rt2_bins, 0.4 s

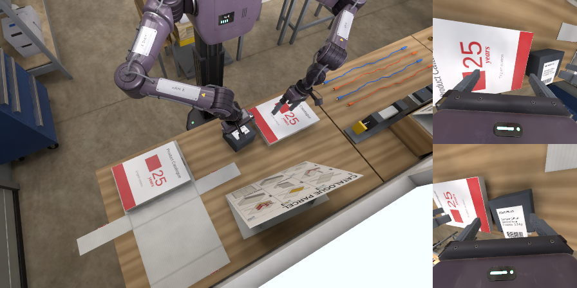R 460 -107 128, 0 37 -93, 0 -93 -37, 110. L 460 115 129, 0 -37 -93, 0 -93 37, 110. Base. Camera 785 -397 908, -36 19 -91, 45 90 1

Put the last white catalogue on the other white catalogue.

0 128 128 128 128 128 128 0 128 128 128 128 128 128 0 127 192 128
